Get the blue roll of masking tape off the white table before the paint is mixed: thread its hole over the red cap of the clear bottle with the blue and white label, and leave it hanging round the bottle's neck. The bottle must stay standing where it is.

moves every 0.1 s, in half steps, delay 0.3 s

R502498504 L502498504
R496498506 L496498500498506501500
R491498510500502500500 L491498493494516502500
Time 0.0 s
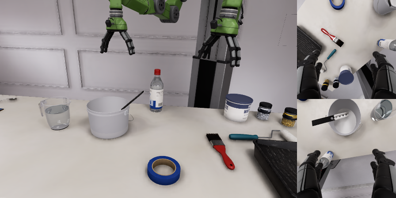C521 R464527481500600500403500526126t518426647i518574647m482574647r482426647e509471544 L570527436492600501438494578126t518574647i518426647m482426647r482574647e602492503

R482498518500506500500e489512505 L481498484488530503500e495506493
R471498525500508500500 L470498475482544503500
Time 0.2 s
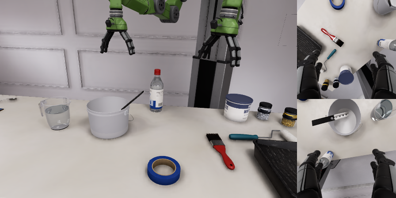C521 R464527481500600500403500526126t518426647i518574647m482574647r482426647e509471544 L570527436492600501438494578126t518574647i518426647m482426647r482574647e602492503

R462500533500510500500 L464498471480554504500
R454498540500512500500 L463496468477556503500
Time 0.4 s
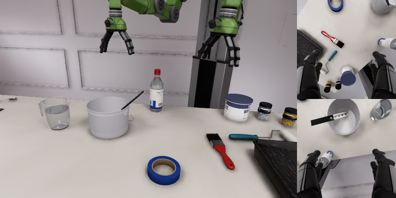C521 R463527482500600500404500527126t518426647i518574647m482574647r482426647e508470544 L568527435491600499444496583126t518574647i518426647m482426647r482574647e602493502

R448500547500514500500 L464496465475556502500
R446498552500514500500 L463496468474556500500
